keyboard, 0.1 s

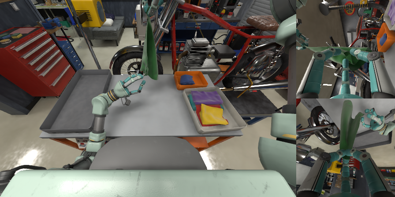R 7 84 456, -31 88 36, -84 -8 -53, 0, tips 0 -7 146, 7 2 146, -9 6 147. L -37 343 397, 85 -31 42, 46 82 -33, 27, tips 0 22 146, 19 -11 146, -18 -11 147. Base. Head 0 52. Camera 1490, 0 79 61, 100 0 0

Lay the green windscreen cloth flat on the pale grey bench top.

R> x1 L> d5 w1 z3
